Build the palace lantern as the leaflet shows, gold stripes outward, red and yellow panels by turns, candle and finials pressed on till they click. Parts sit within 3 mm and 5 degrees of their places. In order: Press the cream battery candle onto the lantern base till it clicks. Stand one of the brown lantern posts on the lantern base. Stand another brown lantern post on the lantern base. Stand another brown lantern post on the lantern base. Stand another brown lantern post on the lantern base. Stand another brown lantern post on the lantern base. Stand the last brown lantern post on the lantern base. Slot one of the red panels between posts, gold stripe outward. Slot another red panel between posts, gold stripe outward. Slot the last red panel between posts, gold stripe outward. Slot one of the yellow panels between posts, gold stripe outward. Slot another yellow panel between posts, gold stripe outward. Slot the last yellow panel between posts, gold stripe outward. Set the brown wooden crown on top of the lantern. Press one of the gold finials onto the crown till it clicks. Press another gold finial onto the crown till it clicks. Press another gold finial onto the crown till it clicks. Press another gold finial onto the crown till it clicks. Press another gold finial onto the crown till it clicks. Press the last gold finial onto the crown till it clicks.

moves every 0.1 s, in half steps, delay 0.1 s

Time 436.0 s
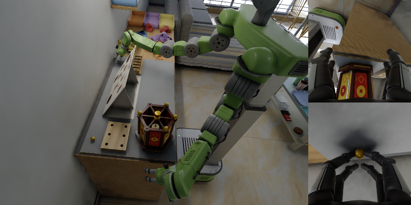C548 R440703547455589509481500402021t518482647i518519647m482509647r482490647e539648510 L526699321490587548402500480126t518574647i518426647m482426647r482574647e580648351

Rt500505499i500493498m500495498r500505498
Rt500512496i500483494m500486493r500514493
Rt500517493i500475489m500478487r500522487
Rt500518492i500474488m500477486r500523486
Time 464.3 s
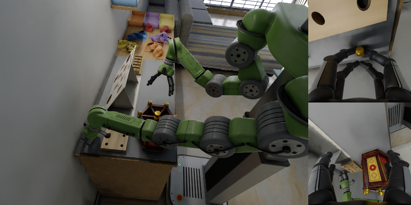C548 R524669433478590463586500449126t518426647i518574646m482574647r482426646e595640411 L431703365465593513465499406018t518517646i518483646m482494647r482506646e525631332

hold
Lr500479488
hold
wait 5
L505480497
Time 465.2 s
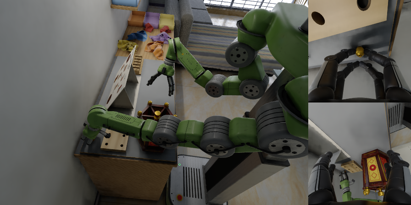C548 R524669433478590463586500449126t518426647i518574646m482574647r482426646e595640411 L431703365465593513465499406015t518516646i518485646m482495646r482505645e525631332

L509458495
L516436490
L520422485
L528418484500502500500
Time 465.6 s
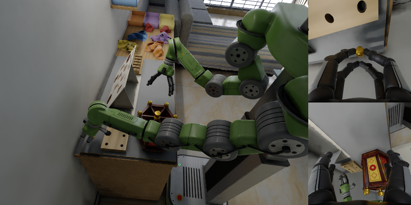C548 R524669433478590463586500449126t518426647i518574646m482574647r482426646e595640411 L433693364465593513465499406015t518516646i518485646m482495646r482505645e528633330

L536422483500504500500
L542428480498504499500
L544432474500504497500
L548432475500506497500
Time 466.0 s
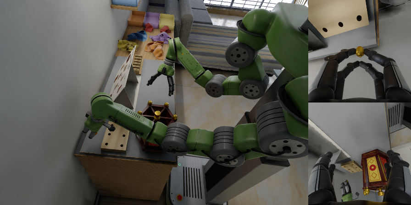C548 R524669433478590463586500449126t518426647i518574646m482574647r482426646e595640411 L441677361465593514462499407015t518516646i518485646m482495646r482505645e534636328

L553434475498506499500
L553436475498506499500
L552436473500506497500
L551436474500508497500
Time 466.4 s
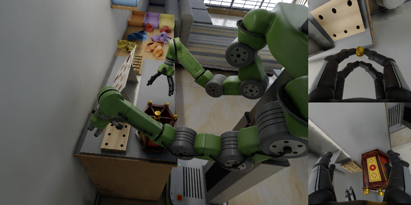C548 R524669433478590463586500449126t518426647i518574646m482574647r482426646e595640411 L451664355465593515458499409015t518516646i518485646m482495646r482505645e540638325

L550436476
L553438478498506499500
L560442479498506499500
L570454489500506497500
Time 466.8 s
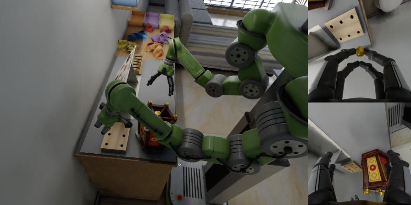C548 R524669433478590463586500449126t518426647i518574646m482574647r482426646e595640412 L463650351466593517454499411015t518516646i518485646m482495646r482505645e545636322

L577466500
L581478511
L583488520498502499500
Re499502502 L585498522e566498494
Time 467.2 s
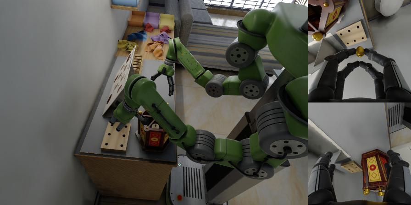C548 R524669433478590463586500449126t518426647i518574646m482574647r482426646e595640412 L479644351466593517453499412015t518516646i518485646m482495646r482505645e555635320

L586504520
L589510520
L585516519
L563524511
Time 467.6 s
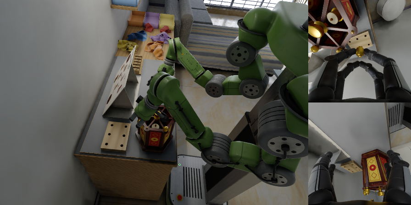C548 R524669433478590463586500449126t518426647i518574646m482574647r482426646e595640412 L497645356466593517452499412015t518516646i518485646m482495646r482505645e569636319

L536528503
L514520498
L506508499501500498500
hold
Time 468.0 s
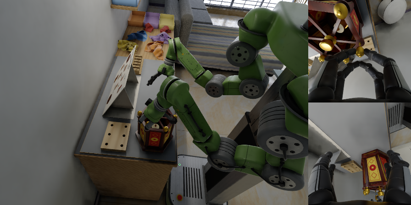C548 R524669433478590463586500449126t518426647i518574646m482574647r482426646e595640412 L503649357467593517452499412015t518516646i518485646m482495646r482505645e576640317

hold
L503502500
L502508501
L500510500
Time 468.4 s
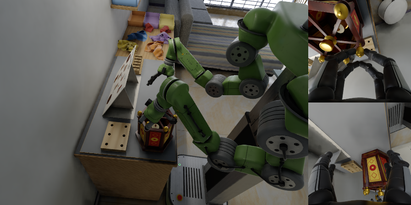C548 R524669433478590463586501449126t518426647i518574646m482574647r482426646e595640412 L504650357467593518452500412015t518516646i518485646m482495646r482505645e576641317

L498510499
L501508498
hold
L503502500
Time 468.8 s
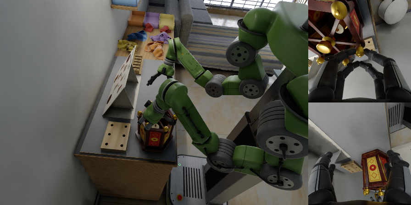C548 R524669433478590463586500449126t518426647i518574646m482574647r482426646e595640412 L503652357467593518452500412015t518516646i518485646m482495646r482505645e576642317

hold
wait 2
L501498498
L500498497
L500498497
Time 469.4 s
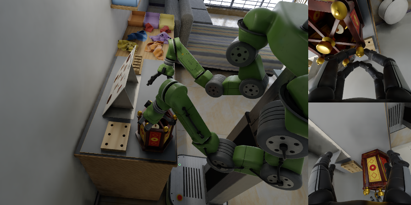C548 R524669433478590463586500449126t518426647i518574646m482574647r482426646e595640412 L503652357467593518452500412015t518516646i518485646m482495646r482505645e576643317

L501502498
L501504498
L501504498
L503504500
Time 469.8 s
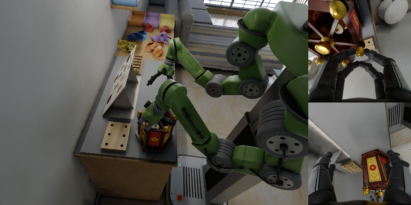C548 R524669433478590463586500449126t518426647i518574646m482574647r482426646e595640412 L503653357467593518452500412015t518516646i518485646m482495646r482505645e576643317

L503504500
L503502500
L503502500
L503502500
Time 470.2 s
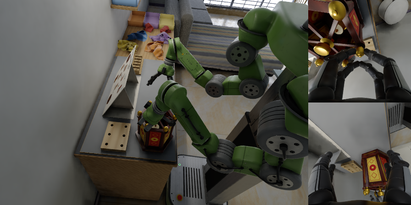C548 R524669433478590463586500449126t518426647i518574646m482574647r482426646e595640412 L503654357467593517452500412015t518516646i518485646m482495646r482505645e577644317

L501502498
L501504498
L501504498
L501504498
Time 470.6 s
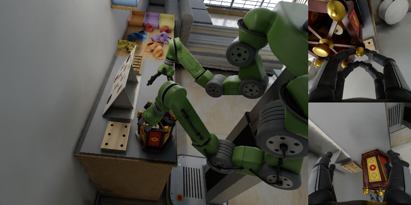C548 R524669433478590463586500449126t518426647i518574646m482574647r482426646e595640412 L503655357467593518452500412015t518516646i518485646m482495646r482505645e577644317

L501504498
L502504497
L504504498
L504506498
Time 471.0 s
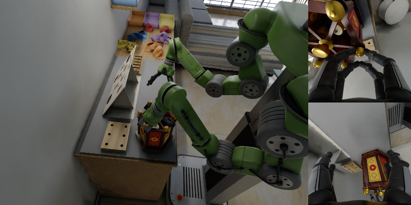C548 R524669433478590463586501449126t518426647i518574646m482574647r482426646e595640412 L503656357467593518452500412015t518515645i518485646m482495646r482505645e577645316

L501506498
L501508498
L501498498t500485494i500524489
hold
hold
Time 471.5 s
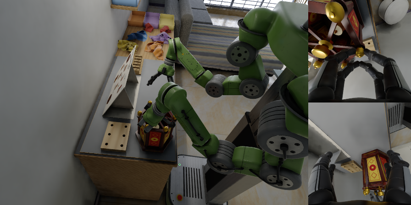C548 R524669433478590463586501449126t518426647i518574646m482574647r482426646e595640412 L503656357467593517452500412015t518515645i518485646m482495646r482505645e577645316

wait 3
L501500498t500491497i500514495m500512494r500488494
Lt500499500i500501500m500501500r500499500
Lt500501500i500499500m500499500r500501500
Lt500501500i500499500m500499500r500501500
Lt500502499i500499499m500498499r500501499
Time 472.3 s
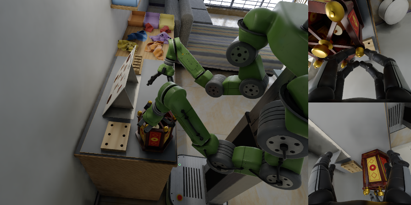C548 R524669433478590463586500449126t518426647i518574646m482574647r482426646e595640412 L503656357467593517452500412018t518517646i518483646m482493646r482507646e577645316

Lt500503500i500498500r500502500
Lt500509500i500492500m500489500r500512500
Lt500511501i500489500m500482501r500518501
Lt500507501i500492501
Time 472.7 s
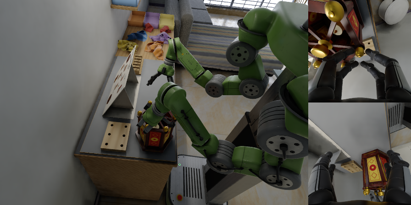C548 R524669433478590463586500449126t518426647i518574646m482574647r482426646e595640412 L503656357467593518452500412029t518523646i518478646m482487646r482513646e577645316

Lt500502500i500497500
Lt500499500r500504500
Li500501500m500498500
L503496500r500501500
L502488501
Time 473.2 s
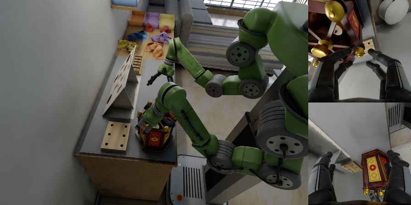C548 R524669433478590463586500449126t518426647i518574646m482574647r482426646e595640412 L503656357467593518452500412038t518527646i518473646m482474647r482526646e577645316

L502480501
Re500502500 L503474502e499476502
L504470501
L504470498
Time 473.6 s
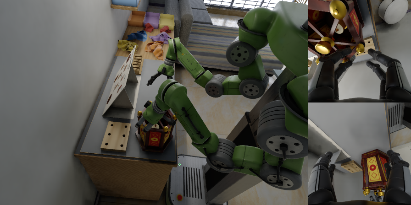C548 R524669433478590463586500449126t518426647i518574646m482574647r482426646e595640412 L503652357467593518452500412038t518527646i518473647m482474647r482526646e576642317

L504476498
hold
hold
hold
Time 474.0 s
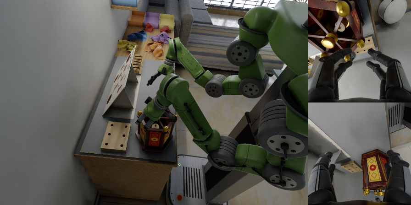C548 R524669433478590463586501449126t518426647i518574646m482574647r482426646e595640412 L503647358467593518452500412038t518527646i518473647m482474647r482526646e576638317

L501498498
hold
L499498492t500505500i500495500m500495500r500506500
L493496477t500511500i500489500m500489500r500511500
L483494454t500515500i500484500m500484500r500516500
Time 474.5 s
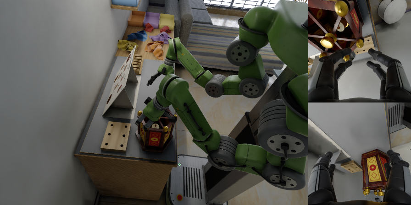C548 R524669433478590463586501449126t518426647i518574646m482574647r482426646e595640412 L503647356467593518452500412042t518529646i518471647m482471647r482529646e576638317

L474494433500502500500t500517500i500482500m500482500r500518500
L471498424500508500500t500518500i500481500m500481500r500519500
L476500424500518500500t500518500i500481500m500481500r500519500
L483506435500526500500t500518500i500482500m500481500r500519500
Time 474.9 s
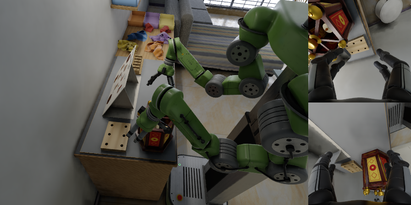C548 R524669433478590463586500449126t518426647i518574646m482574647r482426646e595640412 L497647343468593519448500415085t518551647i518450647m482450647r482550647e575637314

L489512453502530501500t500518500i500482500m500482500r500518500
L492514468500532503500t500514500i500485499m500485499r500515499
L494512475500532503500
L494512475502532501500t500503500r500504500
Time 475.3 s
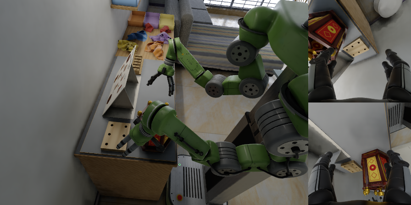C548 R524669433478590463586501449126t518426647i518574646m482574647r482426646e595640412 L494649334473592527430500429126t518572647i518428647m482428647r482572646e574637310

L494512472502532501500e485500490
L494512472500532500500
L492514471500532500500
L492514471502532501500
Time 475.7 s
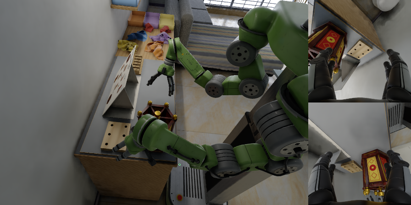C548 R524669433478590463586501449126t518426647i518574646m482574647r482426646e595640412 L493652328481592534415501448126t518574647i518426646m482426646r482574647e571636308

L491514473502532501500e480496489
L491514475500532503500
L490514474500532503500
L491514473502532501500
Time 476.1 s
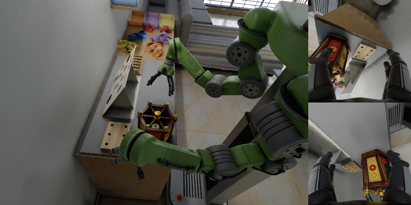C548 R524669433478590463586501449126t518426647i518574646m482574647r482426646e595641412 L491656323488592538405500470126t518574647i518426646m482426646r482574647e567633306

L491512473502532501500
L493512474500532500500
L493512474499532502500e475484490
L493514474500532503500
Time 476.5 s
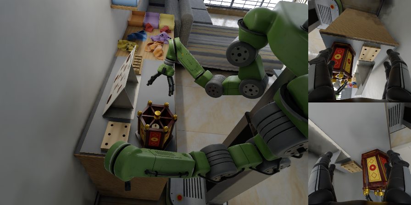C548 R524669433478590463586501449126t518426647i518574646m482574647r482426646e595640412 L489658317498591541400501494126t518574647i518426646m482426646r482574647e562628303

L491512473502532501500
L494510475502528501500
L496508479500522500500
L498504486499514502500
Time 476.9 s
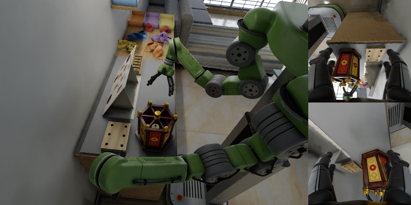C548 R524669433478590463586501449126t518426647i518574646m482574647r482426646e595641412 L487662311507591542401500516126t518574647i518426646m482426646r482574647e557623301

hold
hold
L502498501500500500500
hold
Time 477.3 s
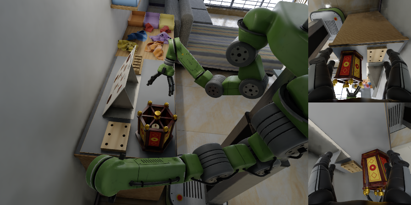C548 R524669433478590463586501449126t518426647i518574646m482574647r482426646e595640412 L487662310508591541402500520126t518574647i518426646m482426646r482574647e555622300

hold
hold
hold
hold
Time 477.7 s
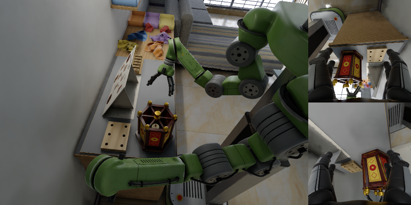C548 R524669433478590463586500449126t518426647i518574646m482574647r482426646e595640412 L487662310509591541402500520126t518574647i518426646m482426646r482574647e555621300

hold
hold
hold
hold
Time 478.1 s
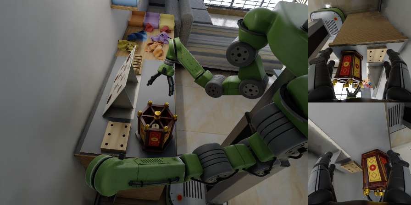C548 R524669433478590463586501449126t518426647i518574646m482574647r482426646e595640412 L487662310508591541402500520126t518574647i518426646m482426646r482574647e555621300

done
